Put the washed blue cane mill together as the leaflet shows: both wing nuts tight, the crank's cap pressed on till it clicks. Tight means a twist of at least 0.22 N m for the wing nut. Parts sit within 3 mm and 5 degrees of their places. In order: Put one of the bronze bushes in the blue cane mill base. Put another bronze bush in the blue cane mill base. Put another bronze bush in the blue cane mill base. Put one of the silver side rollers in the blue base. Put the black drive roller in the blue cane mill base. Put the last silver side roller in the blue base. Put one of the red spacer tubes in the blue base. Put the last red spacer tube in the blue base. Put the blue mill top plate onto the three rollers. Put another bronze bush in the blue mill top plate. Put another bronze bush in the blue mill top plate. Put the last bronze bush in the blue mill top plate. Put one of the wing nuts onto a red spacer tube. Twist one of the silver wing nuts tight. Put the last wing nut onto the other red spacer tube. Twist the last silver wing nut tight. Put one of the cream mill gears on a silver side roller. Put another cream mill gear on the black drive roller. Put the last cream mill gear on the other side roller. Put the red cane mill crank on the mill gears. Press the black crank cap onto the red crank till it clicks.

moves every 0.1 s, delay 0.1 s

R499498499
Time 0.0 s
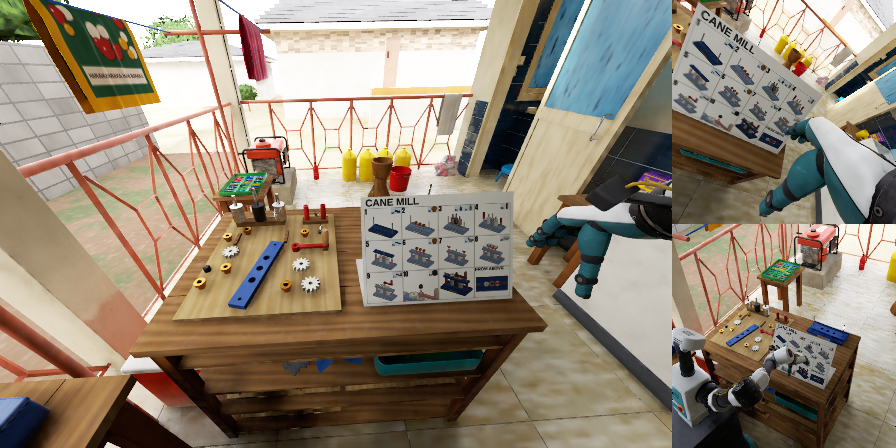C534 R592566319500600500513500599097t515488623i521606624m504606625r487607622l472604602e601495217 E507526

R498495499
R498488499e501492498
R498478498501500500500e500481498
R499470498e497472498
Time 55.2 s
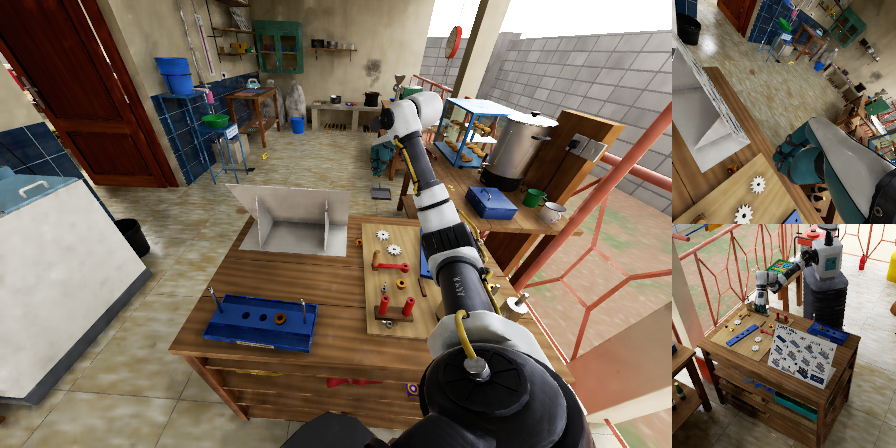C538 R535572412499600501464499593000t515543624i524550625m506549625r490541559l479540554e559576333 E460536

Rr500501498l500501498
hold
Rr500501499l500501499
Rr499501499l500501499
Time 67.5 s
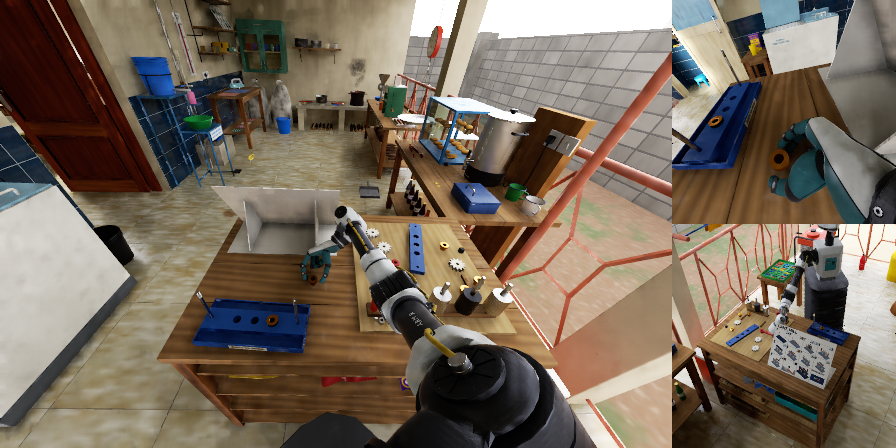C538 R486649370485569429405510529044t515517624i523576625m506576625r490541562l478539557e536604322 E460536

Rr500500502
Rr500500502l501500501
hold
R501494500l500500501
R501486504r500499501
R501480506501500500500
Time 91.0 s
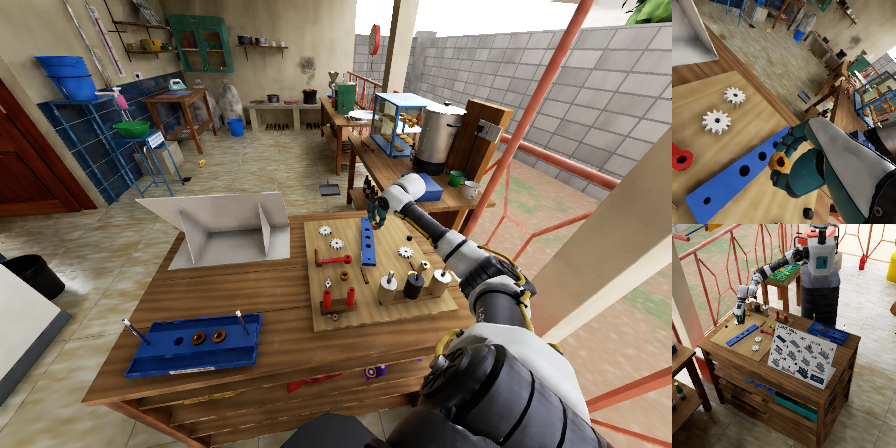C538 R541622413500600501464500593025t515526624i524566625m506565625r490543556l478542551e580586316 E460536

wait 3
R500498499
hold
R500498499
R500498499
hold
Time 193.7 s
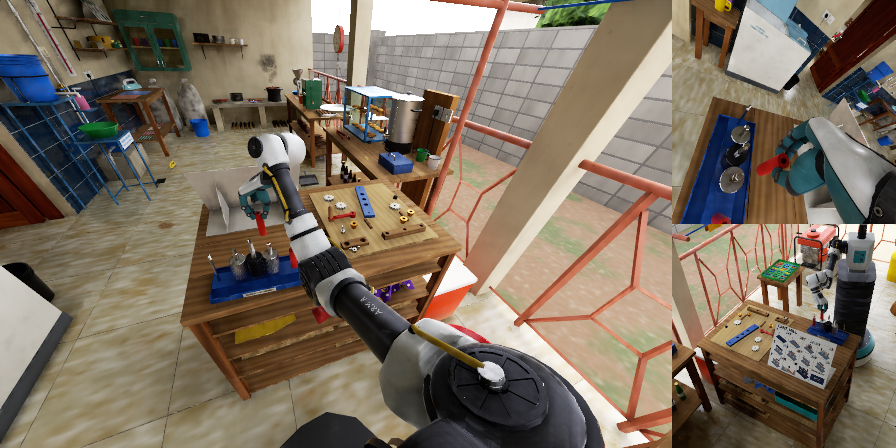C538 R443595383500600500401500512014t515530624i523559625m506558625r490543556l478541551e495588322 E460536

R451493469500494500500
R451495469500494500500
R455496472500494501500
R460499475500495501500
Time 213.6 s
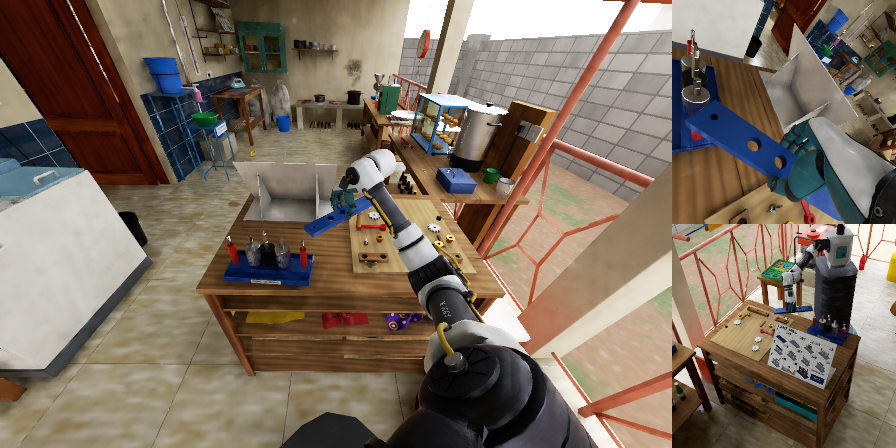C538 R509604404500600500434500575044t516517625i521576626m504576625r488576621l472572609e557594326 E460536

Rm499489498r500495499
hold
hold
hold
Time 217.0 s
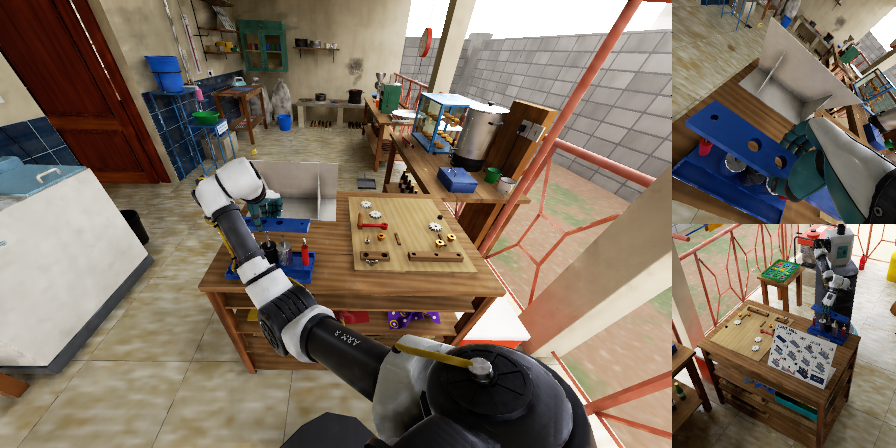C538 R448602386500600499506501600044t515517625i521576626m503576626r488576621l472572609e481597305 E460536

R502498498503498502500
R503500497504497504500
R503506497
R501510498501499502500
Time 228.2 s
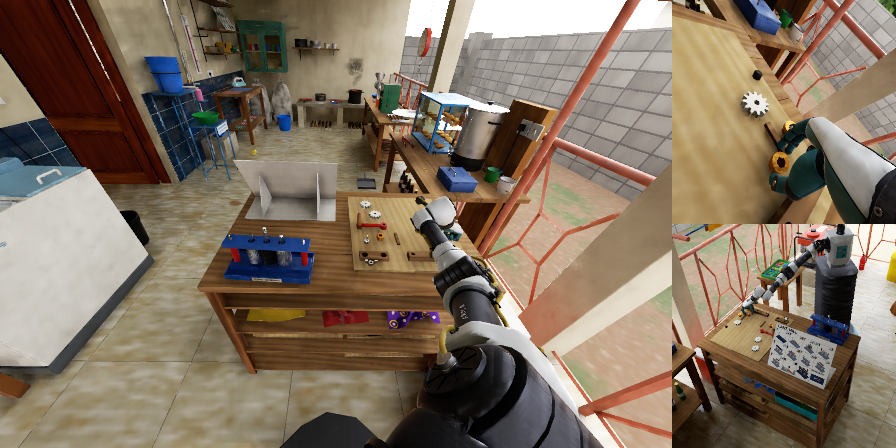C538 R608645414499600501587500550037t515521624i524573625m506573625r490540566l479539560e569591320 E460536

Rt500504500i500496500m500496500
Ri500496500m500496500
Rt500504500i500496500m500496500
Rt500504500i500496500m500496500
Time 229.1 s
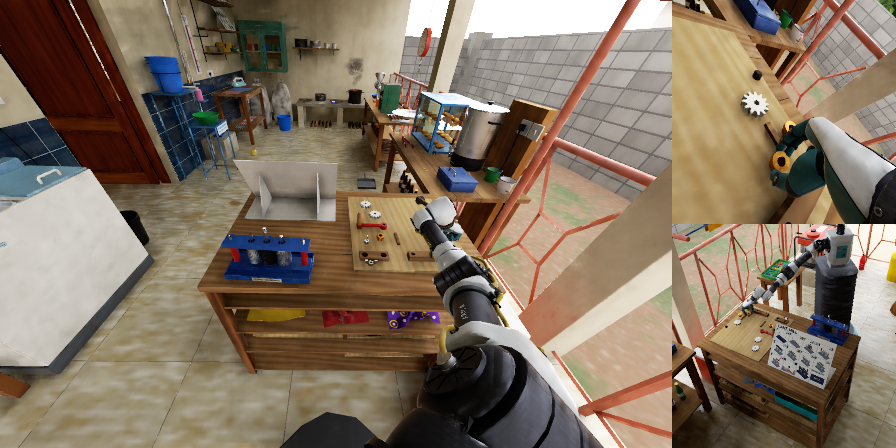C538 R608645414499600501587500550026t516526624i524567625m506567625r490540564l479539558e569591320 E460536

Ri499493498m500493498r500500497l501501497
hold
Rr500500497
R500497497r500500497l500500498
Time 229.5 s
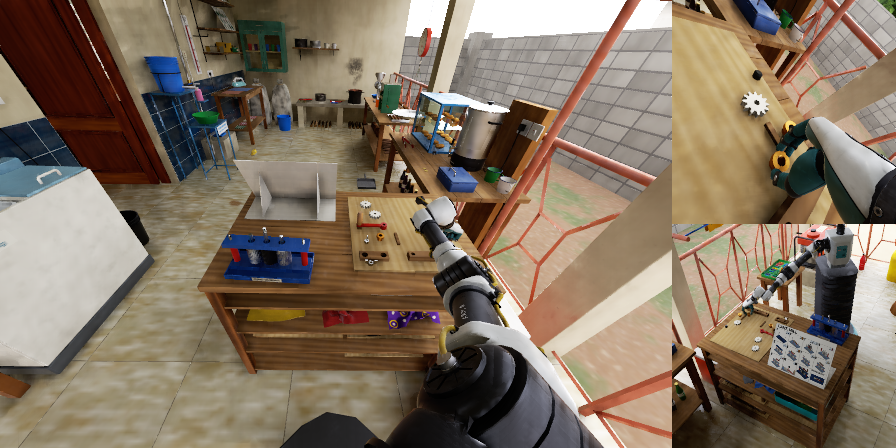C538 R608645414499600501587500550025t516527624i524567625m506567625r490540561l479540555e569591320 E460536

hold
Rt500513497r500501497l500500498
hold
hold
R499494497r499501499l500501499
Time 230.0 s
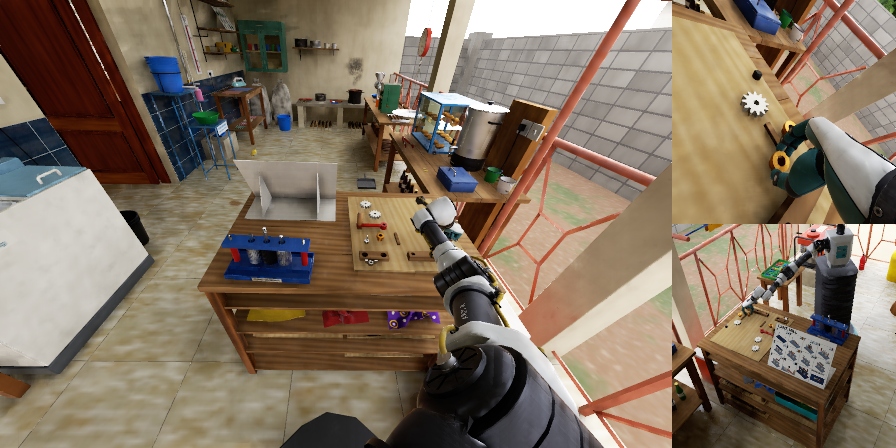C538 R608645414499600501587500550025t515527624i524567625m506567625r491541558l479540553e569591320 E460536

R498491497500499500500
R491486495
R481483493500497500500r500501499l500501499
R466480490500495500500
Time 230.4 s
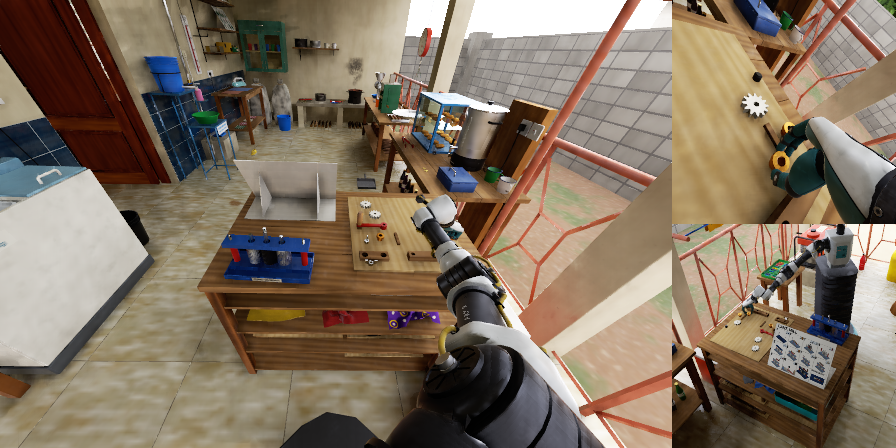C538 R607642413499600501586500550025t515527624i524567625m506567625r490542557l479541552e571590319 E460536

R454479488500493500500
R447480486500493500500
R444480486500492500500
R443481486499492500500
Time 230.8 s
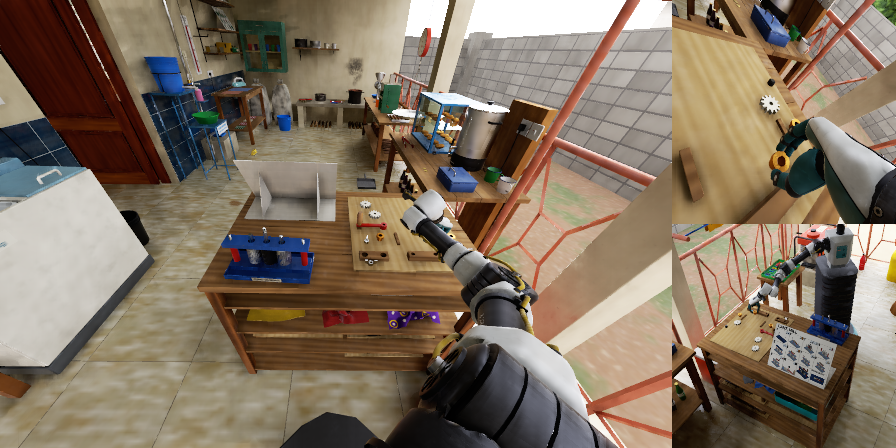C538 R591635410500600501582499557025t515527624i524567625m506567625r490542556l478542551e581588313 E460536

R443482487499492500500
R443483487500492501500
R442483487500492501500
R443482487500492500500
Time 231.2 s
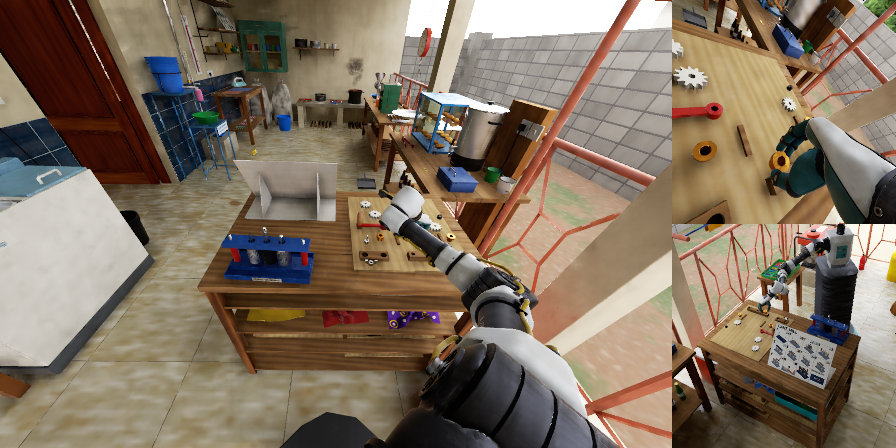C538 R569629405500600501575499566025t515527624i524567625m506567625r490542556l478542551e580591312 E460536

R443483487500492500500
R443483488500492500500
R443483488500492500500
R443483488500491500500
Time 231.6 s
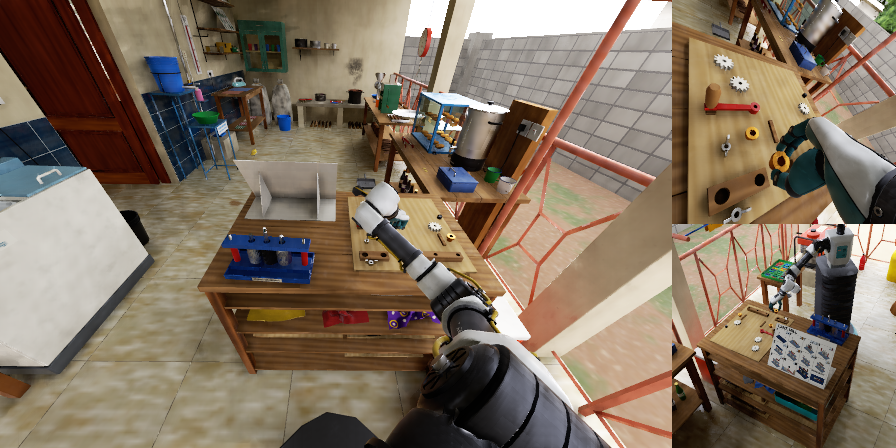C538 R546623401500600501568499573025t515527624i524567625m506567625r490542556l478542551e565603314 E460536

R443484487500492500500
R444484487500492500500
R443484487500492500500
R444484488500492500500
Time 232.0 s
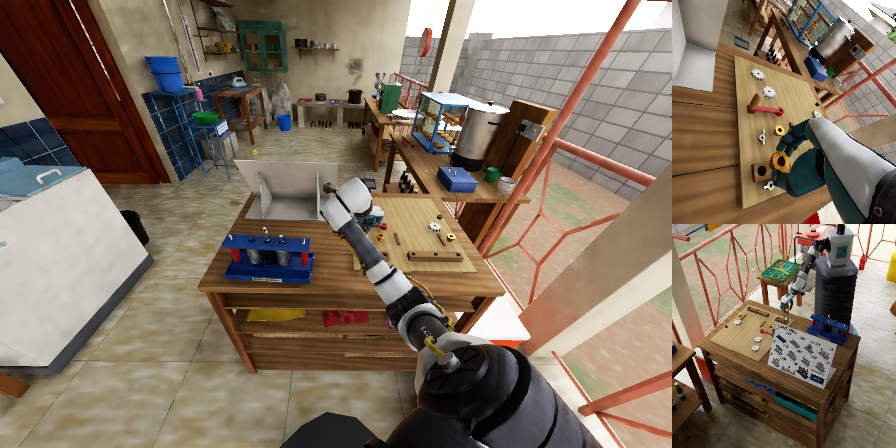C538 R524617396500600502559499581025t515527624i524567625m506567625r490542556l478542551e542611315 E460536

R444485488500492500500
R444484488500492500500
R443484487500492500500
R443484487500492500500
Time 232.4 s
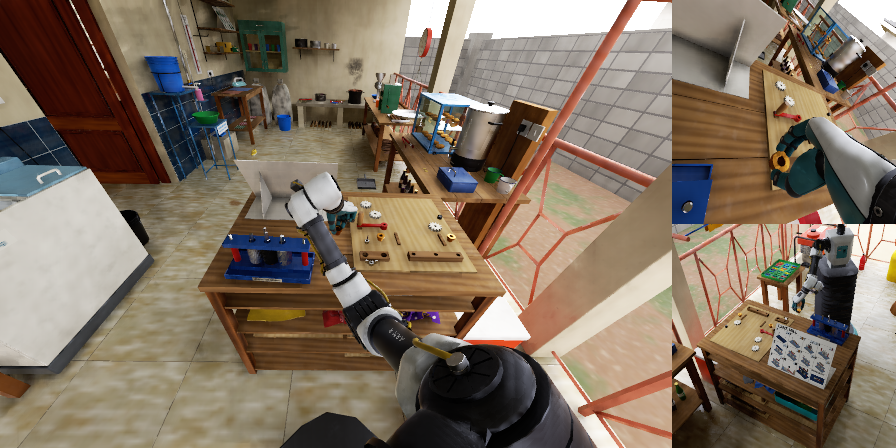C538 R502612392500600501550499587025t515527624i524567625m506567625r490542556l478542551e518612313 E460536

R444485487500492500500
R443486487501492500500
R444487487501492500500
R449489488500493500500
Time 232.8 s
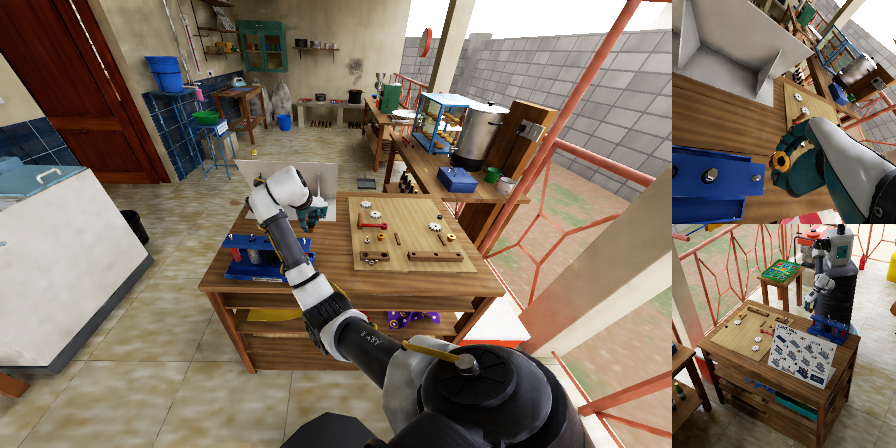C538 R480606388501600502540498592025t515527624i524567625m506567625r490542556l478542551e498608309 E460536

R457492490500494500500
R470499493500495501500
R483505495
R494505497
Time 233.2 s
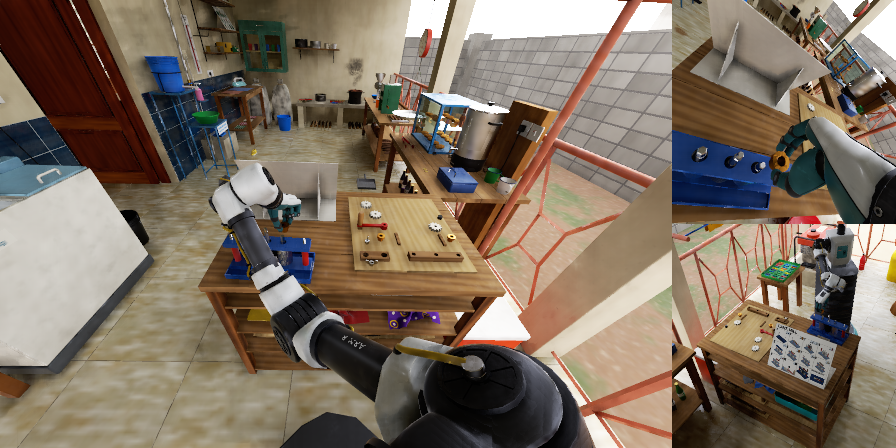C538 R462604385501600502532498595025t515527624i524567625m506567625r490542556l478542551e486603304 E460536

hold
hold
hold
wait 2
R500498500
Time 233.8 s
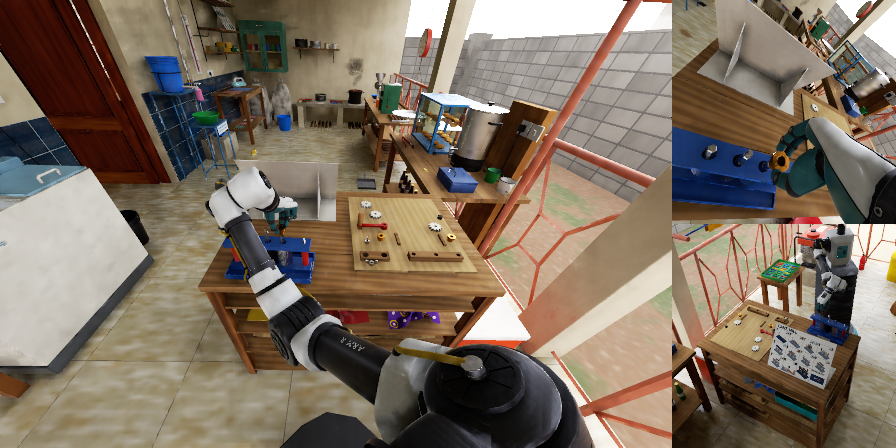C538 R461606384500600502531498595025t515527624i524567625m506567625r490542556l478542551e485604303 E460536

hold
R500498500
hold
hold
hold
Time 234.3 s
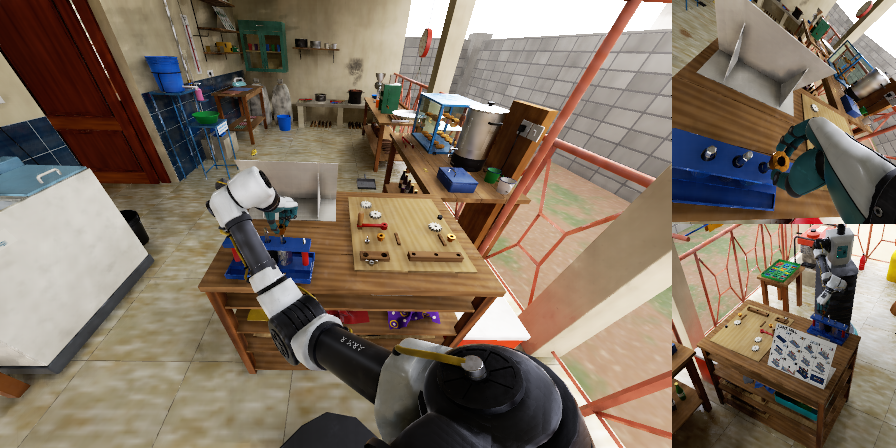C538 R461606385500600502531498595025t515527624i524567625m506567625r490542556l478542551e486603303 E460536

R500502499
R499506499499500499500
R499509499
R500508499
R500509498
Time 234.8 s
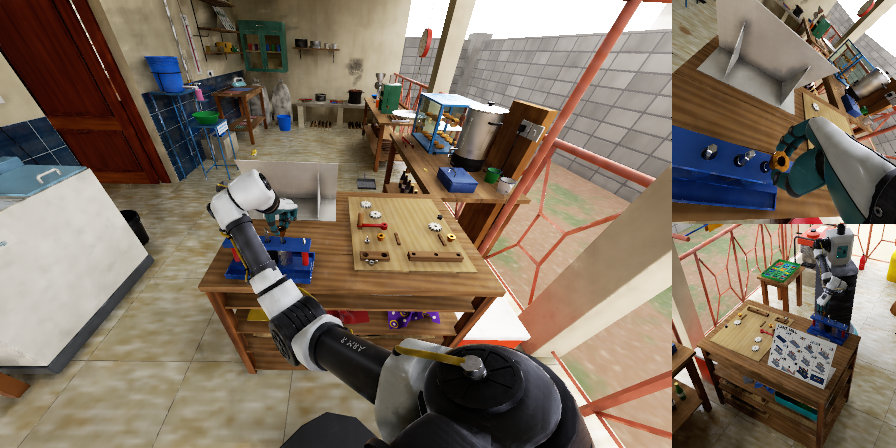C538 R460608385501600501531499595025t515527624i524567625m506567625r490542556l478542551e486604303 E460536

R500510498
R500510498
R500508499
R500505499
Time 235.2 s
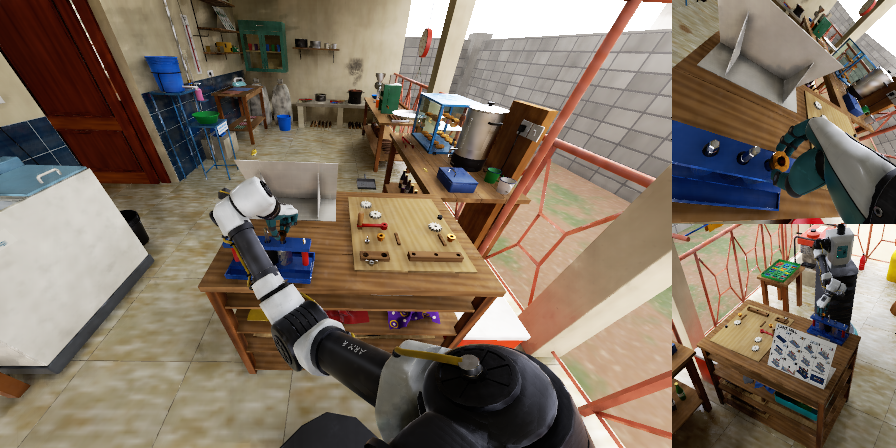C538 R461613385501600501531499595025t515527624i524567625m506567625r490542556l478542551e487606302 E460536

R499504499
R499504499
R500504499
R500506499
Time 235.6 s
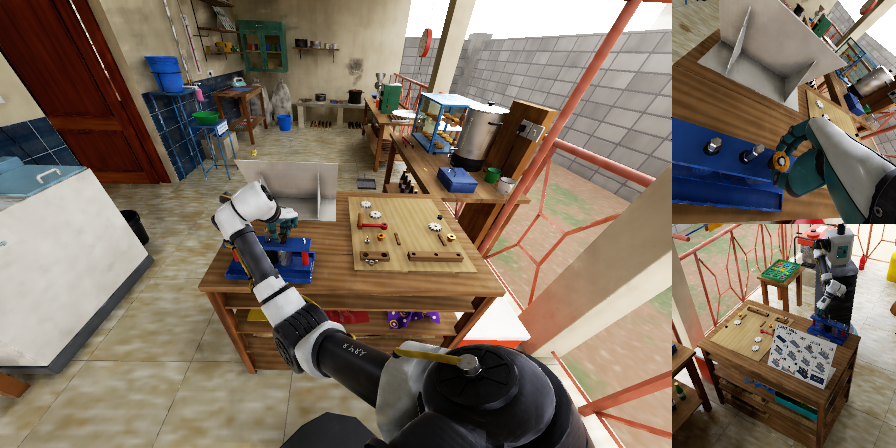C538 R460616385501600501531499595025t515527624i524567625m506567625r490542556l478542551e488607301 E460536

R500508499i500494499m499493498r500501500
R500506498
hold
hold
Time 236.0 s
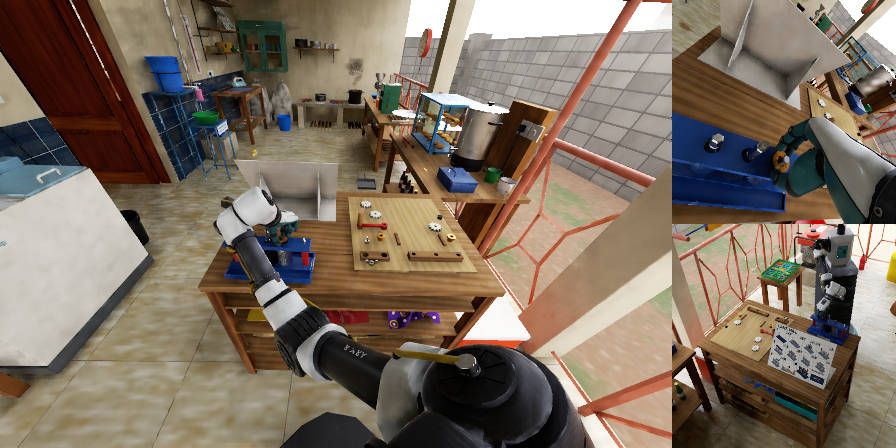C538 R460619385501600501531499595025t515527624i524567625m506567625r490543556l478542551e488608300 E460536

hold
R500498499t500506499i500497500m500496499
Rt500499500i499500500m500499500
Rt500498500i500502500m500502500
Rt500496500i500505500m500504500
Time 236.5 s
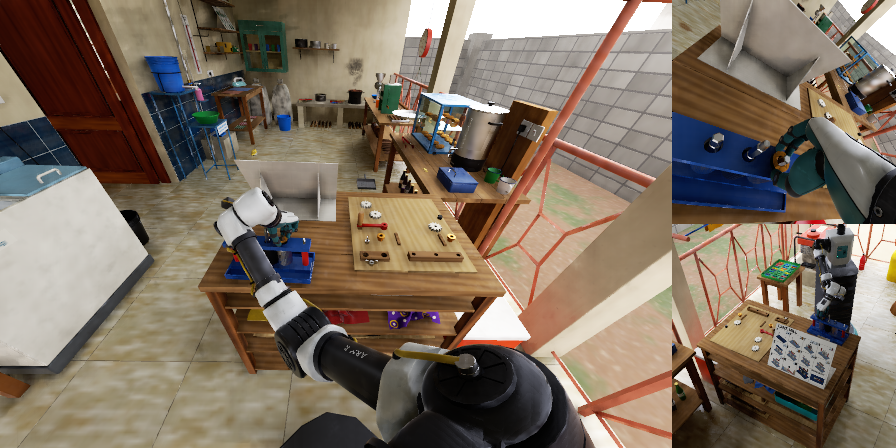C538 R460619385501600501531499595026t515526624i525567626m505567626r490543556l478542551e489609300 E460536

Rt500495500i500506500m500506500r500499502l500499501
Rr500500504l500500503
Rm501503500r500499505l500499503
Rt500499500r500499503l501498506
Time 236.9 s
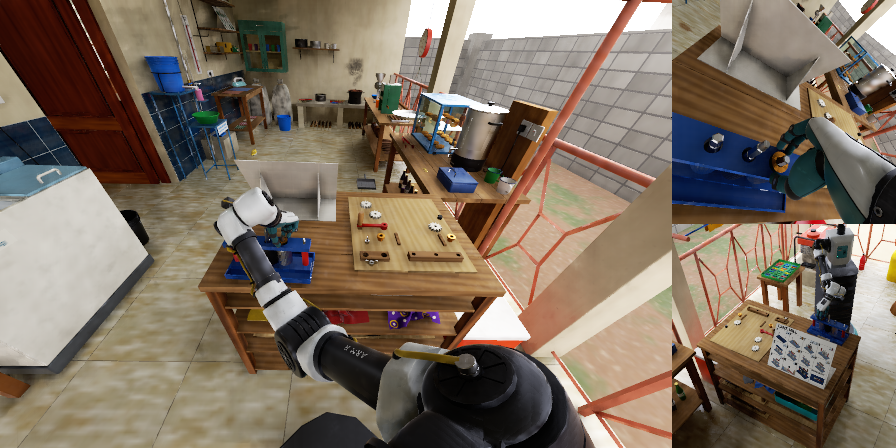C538 R460619385501600501531499595037t515521624i524573626m505573626r490542558l478541552e488609300 E460536

R500495498r500497504
R500488498i499500500r500498504l500500503
R499482499r500499504l500500502
R499480499
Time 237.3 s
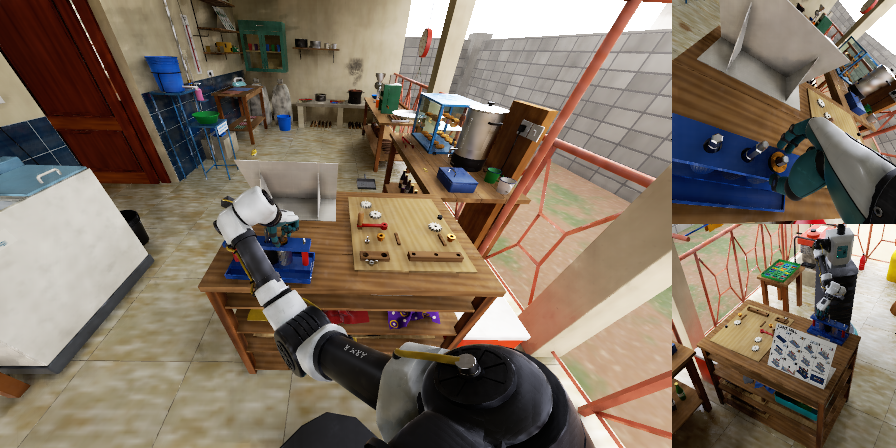C538 R461618385501600501531499595039t515520624i524573626m506574626r490540563l479539558e488608300 E460536

R504482501t500497500i500503500m500503500r500500502
R513486504
R525491510500499500500l500500501
R538497516
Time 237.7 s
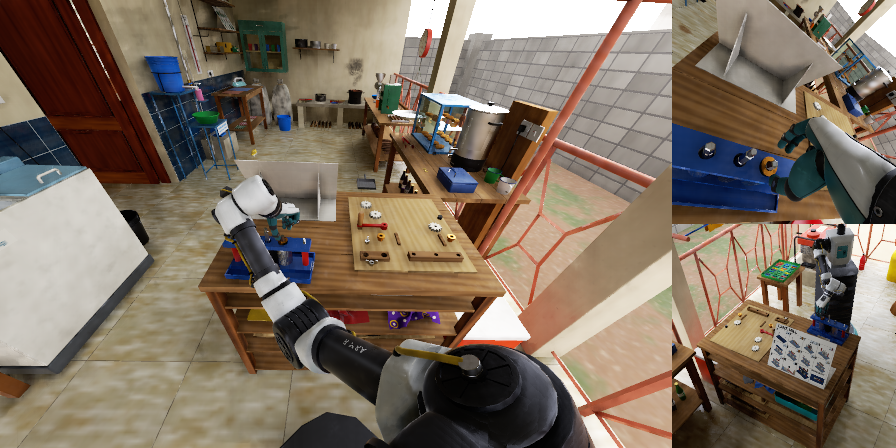C538 R462611386501600501531499595043t515518624i524575626m506576626r490540566l479539559e488606303 E460536

R547501521
R552503523500499500500
R553505523
R553507523
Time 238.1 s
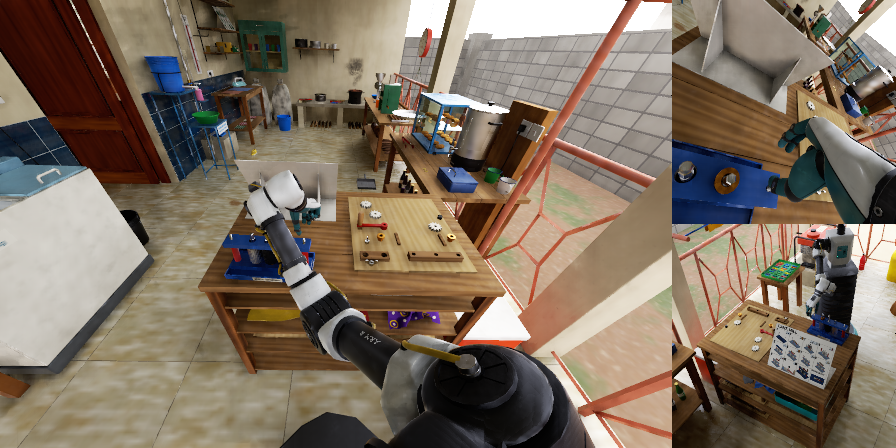C538 R479612394501600500530499595044t515517624i524576626m506577626r490540566l478539560e501608311 E460536

R552509522
R552511522501499500500
R553513521
R552515520
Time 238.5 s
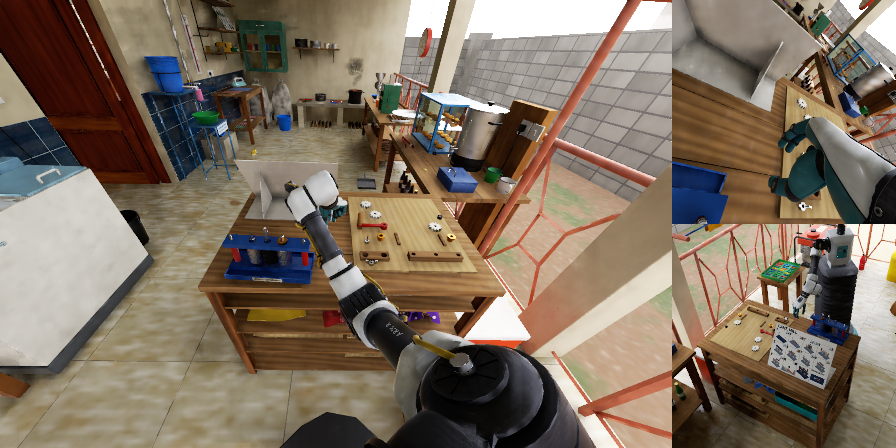C538 R500616403501600501529499596044t515517624i524576626m506577626r490540566l478539560e522609317 E460536

R552518519500500500500
R551520518
R551521518
R551521518
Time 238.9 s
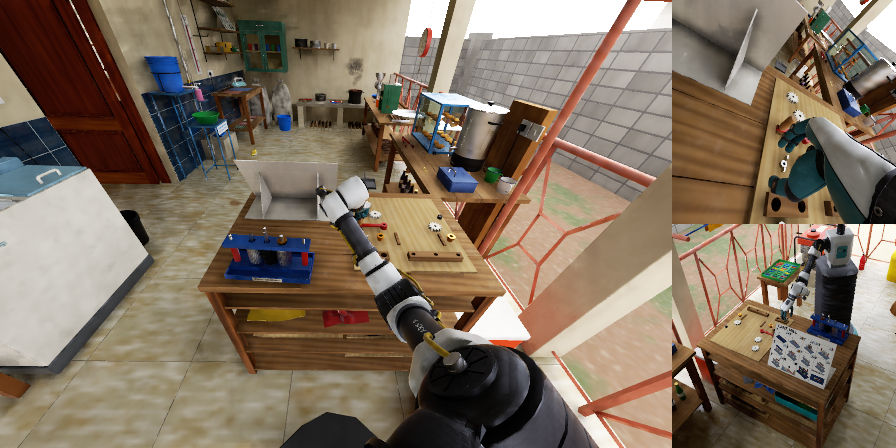C538 R521624411501600500528500596045t515517624i524576626m506577626r490540566l478539560e541607318 E460536

R550521517501499500500
R548521517
R543518515501499500500
R534513511500499500500
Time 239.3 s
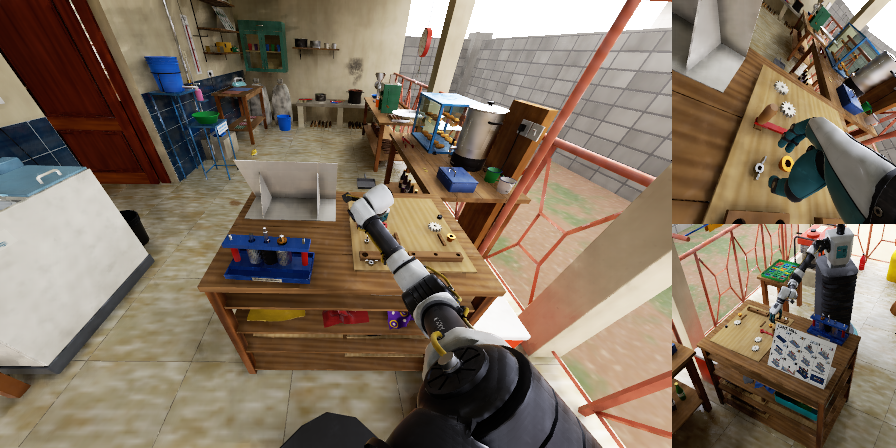C538 R541633419500600500527500596045t515517624i524576626m506577626r490540566l478539560e555603318 E460536

R522508506
R510502502501499500500
hold
hold
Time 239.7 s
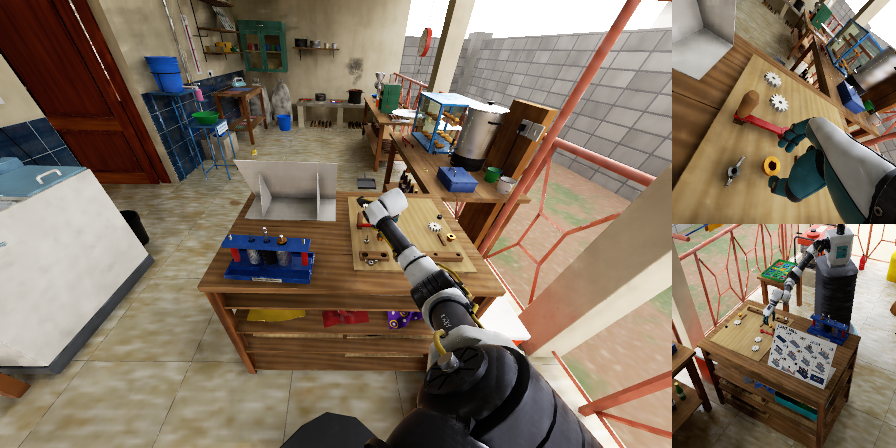C538 R550638422500600500526500597045t515517624i524576626m506577626r490540566l478539560e559600319 E460536

hold
R500504498
R500510498499501500500
R499515498
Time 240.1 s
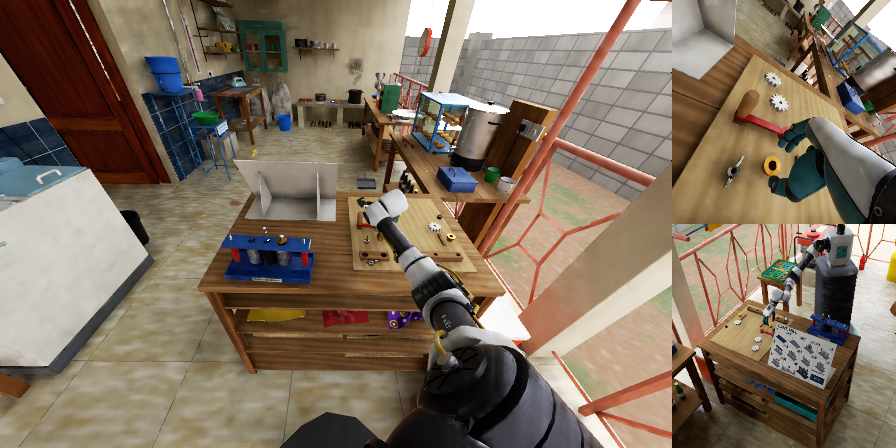C538 R551639422500600501526499597045t515517624i524576626m506577626r490540566l478539560e559601319 E460536

R499515498
R499510498
hold
hold
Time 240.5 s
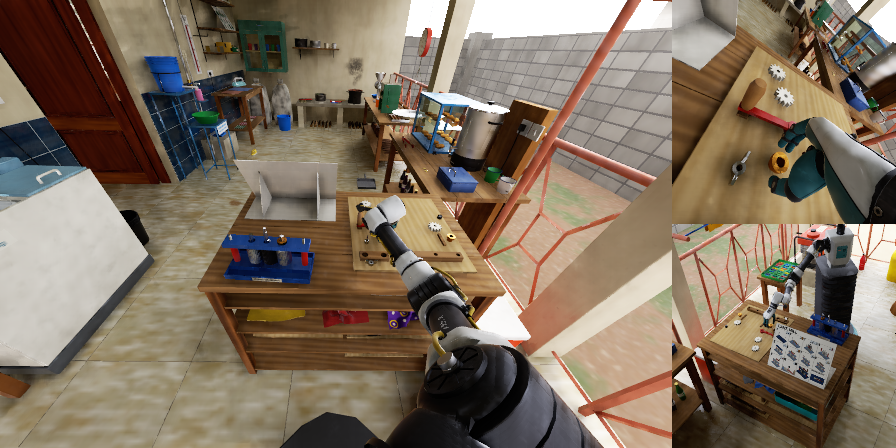C538 R550645422500600500527500596045t515517624i524576626m506577626r490540566l478539560e557602318 E460536

Rt500505500i500495500m500494500
hold
Rt500505500i500495500m500494500
Rt500504500i500494500m500494500
Rt500504500i500494500m500494500
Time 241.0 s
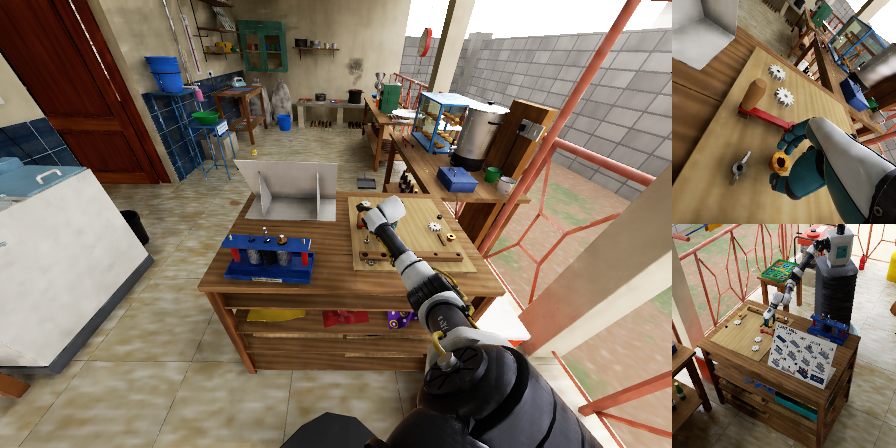C538 R550645422500600500527500596035t515522624i524572626m506571626r490540566l478539560e557603318 E460536

Rt500504500i500494500m500494500
Rt500499500i500494500
Ri500494500m500499499
Rt500505499i500498499m500497498r500500499
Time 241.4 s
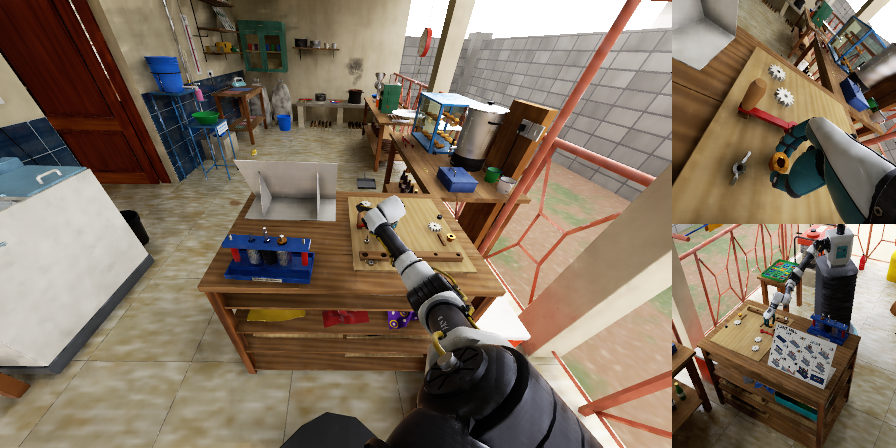C538 R550645422500600500527500596028t515524625i524565626m506566626r490540566l478539560e557603318 E460536

Rt501513498i499498499m500496498r500500498l501500498
Rt501514497m500495498r500500497
Ri499496499r500500497l501500497
Ri499495498m500494498r500500497
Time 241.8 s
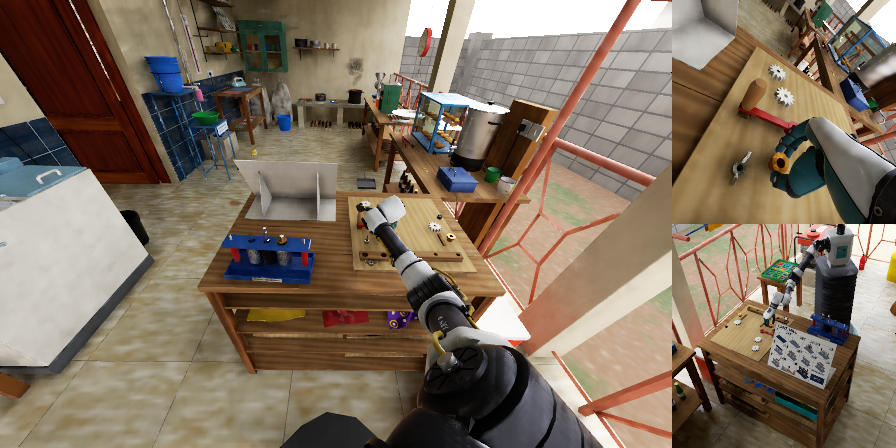C538 R550645422500600500527500596026t515525624i524565626m506565625r490540564l479539558e557603318 E460536

Rm500493498r500500497l501500498
Ri499494498r500500497l500500498
Rr500500497l500500498
R500496498t501512498r500500497l500500498
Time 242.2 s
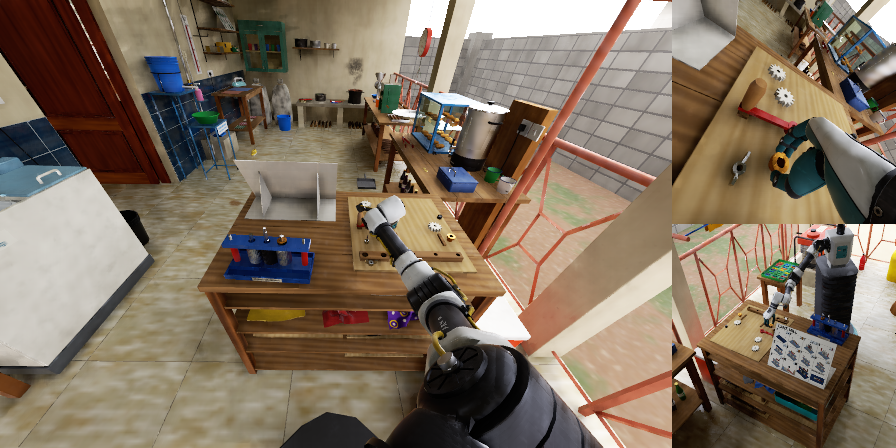C538 R550645422500600500527500596025t515525624i523564625m507565625r491540561l479540556e557603318 E460536

R500494498l500501498
R496488497501499500500t501513498m499493498r500501498l500501498
R489482495t501513497l500501498
R477477491500497500500t501514497r499501499l500501498
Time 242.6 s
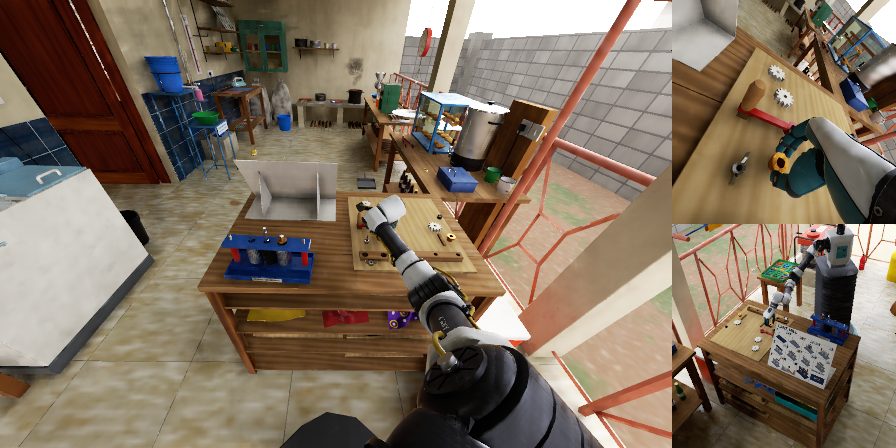C538 R550643422500600500526500596025t515525625i523564625m506565625r491540558l479540553e557602318 E460536

R465474486500496500500t501514496m500492497r499501499
R456472483500495500500t501515496i499493499l500501499
R452472481500495500500r500501499
R450472481500494500500i499493498r500502499
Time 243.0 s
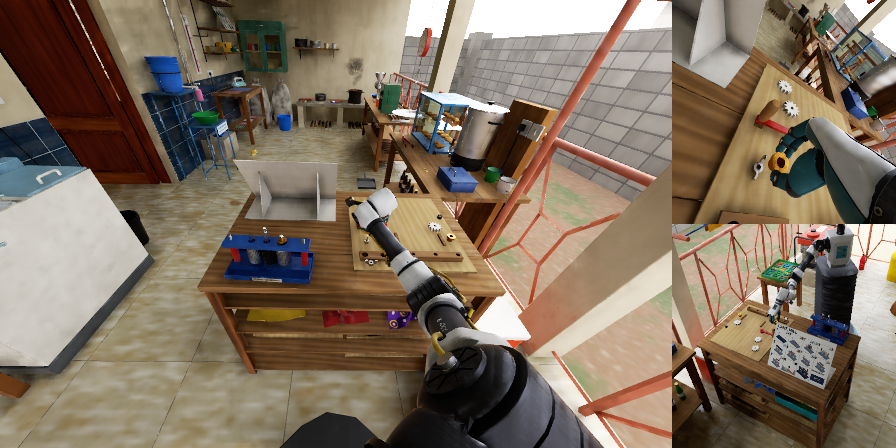C538 R538634418500600501522499598025t515525624i524565625m506565626r490541557l478541551e555604317 E460536

R449473481499494500500
R450474481499494500500
R451475481500495500500
R451476481500494500500
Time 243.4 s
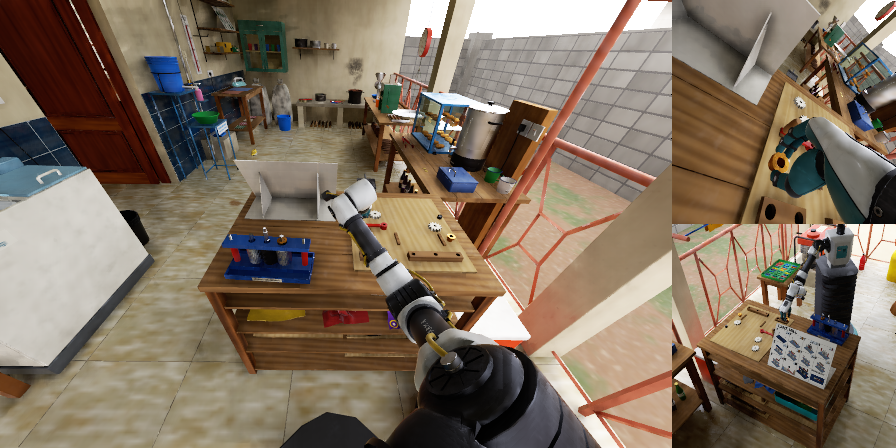C538 R518624411500600500514500599025t515525624i524564625m506565626r490543556l478542551e544608318 E460536

R449476481500493500500
R449476480500492500500
R449477480500493500500
R449477480500493500500
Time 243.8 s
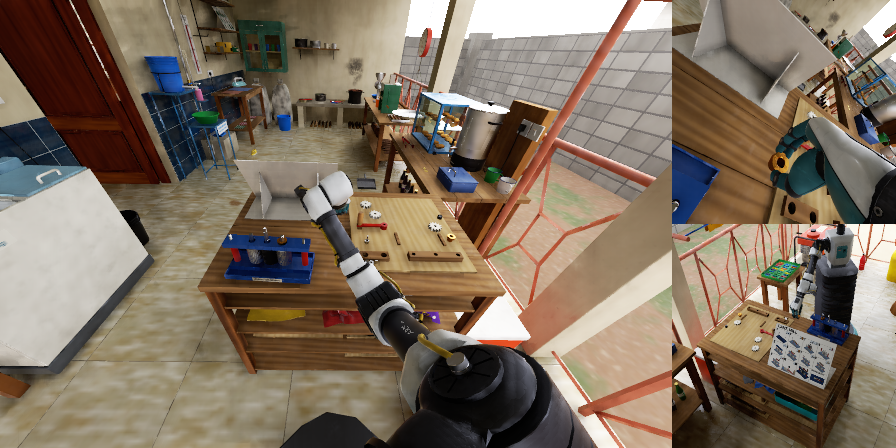C538 R498615404501600501505499600025t515525624i524564625m506565626r490543556l478542551e526609317 E460536

R448477481500493500500
R449478481500492500500
R448478480499492500500
R449478480500492500500
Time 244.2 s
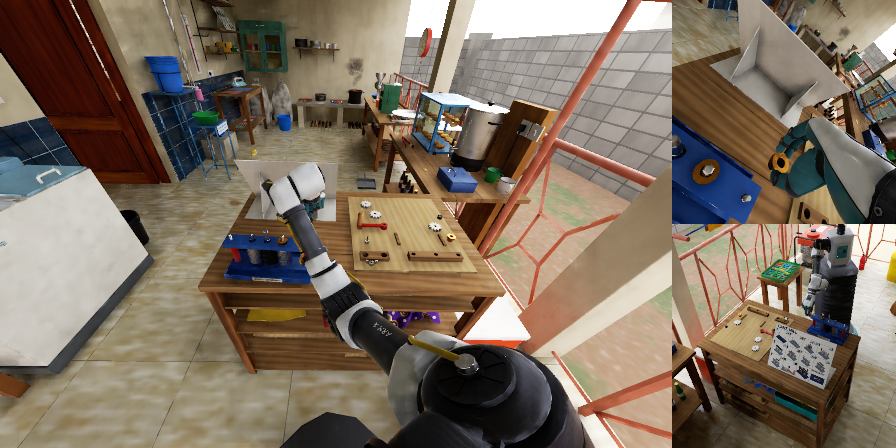C538 R478607397501600501495499600025t515525624i524564625m506565626r490543556l478542551e507607315 E460536

R448478480500493500500
R452481481500493500500
R457485483500494500500
R467492487500495500500
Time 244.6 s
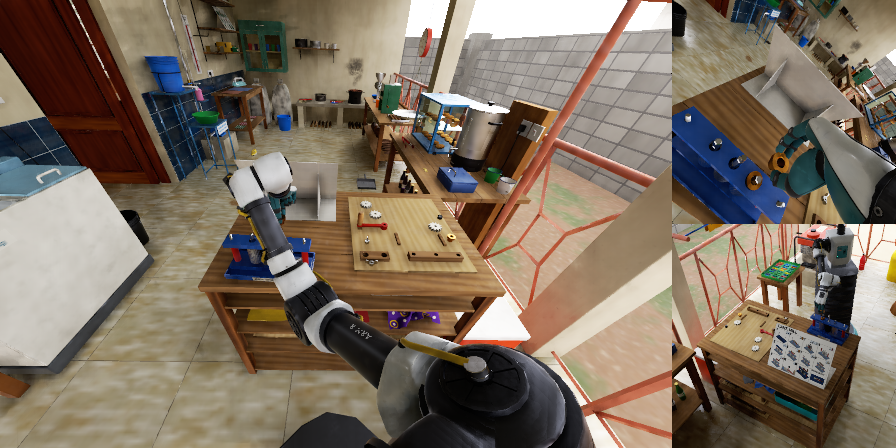C538 R458599390501600500485500599025t515525624i524564625m506565626r490543556l478542551e490600310 E460536

R479499491500497501500
R490504495500498501500
hold
R499500498
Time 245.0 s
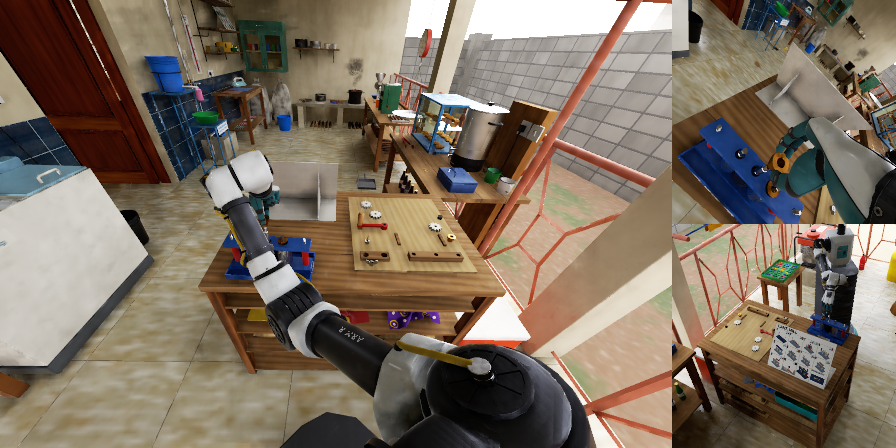C538 R448599386500600500480500598025t515525624i524564625m506565626r490543556l478542551e484598307 E460536

hold
hold
R499501497501500498500
R499504496501500496500
